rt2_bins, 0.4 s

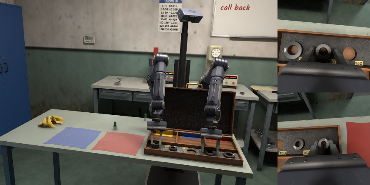R 652 -108 43, 55 6 -83, 6 -100 -3, 37. L 656 188 32, 47 -1 -88, -1 -100 0, 68. Base. Camera 1857 10 636, -95 -18 -24, -19 98 3

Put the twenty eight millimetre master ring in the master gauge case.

0 130 127 127 126 132 128 192 128 128 128 128 128 128 97 128 128 128
